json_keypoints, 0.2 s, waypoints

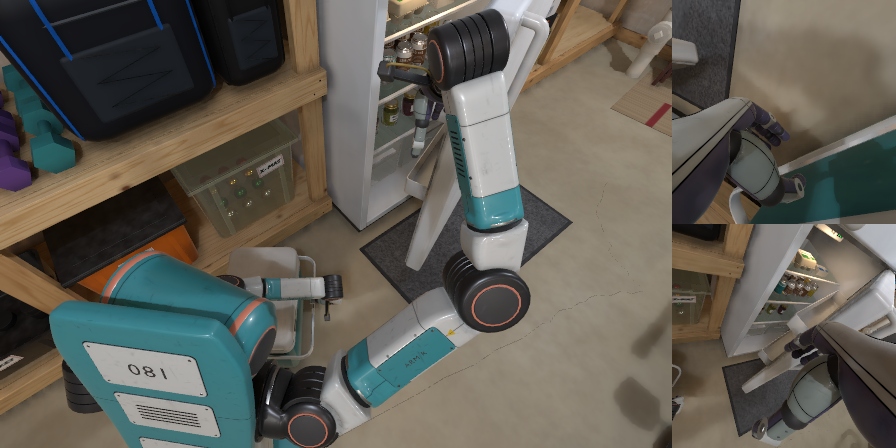R 589 -329 1041, -5 7 -100, 99 -8 -6, 93, tips 15 -6 122, 21 101 120, 4 103 123, -12 100 120, -28 98 100. L 559 -110 243, 5 69 -73, -35 69 63, 48, tips 15 -16 122, 21 -77 122, 4 -80 123, -12 -79 120, -28 -84 106. Camera 90 -256 1458, 56 9 -83, 13 -99 -2
{"right": {"points": [595.2, -337.2, 1160.7, 532.6, -324.4, 1044.5, 645.1, -334.0, 1037.8], "thumb": [14.9, -6.3, 122.5], "index": [21.2, 101.4, 119.7], "middle": [4.0, 103.4, 122.9], "ring": [-12.5, 100.2, 119.6], "little": [-28.4, 98.4, 100.0]}, "left": {"points": [553.2, -192.6, 329.9, 546.9, -86.8, 264.1, 570.6, -133.9, 221.2], "thumb": [15.2, -16.0, 121.6], "index": [20.9, -77.5, 122.5], "middle": [4.2, -80.3, 123.0], "ring": [-12.3, -79.0, 119.5], "little": [-28.1, -83.7, 105.9]}}

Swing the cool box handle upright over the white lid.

{"right": {"points": [620.5, -370.1, 1123.5, 563.8, -341.8, 1008.6, 667.8, -361.8, 1001.4], "thumb": [14.9, -2.3, 122.4], "index": [21.2, 96.6, 121.2], "middle": [3.9, 97.4, 122.9], "ring": [-12.5, 97.2, 119.6], "little": [-28.3, 96.7, 101.4]}, "left": {"points": [552.4, -175.2, 311.5, 547.0, -71.3, 244.0, 568.9, -114.9, 204.4], "thumb": [15.2, -19.1, 122.1], "index": [20.9, -74.7, 123.0], "middle": [4.2, -74.9, 123.0], "ring": [-12.3, -75.0, 119.5], "little": [-28.1, -85.0, 105.2]}}
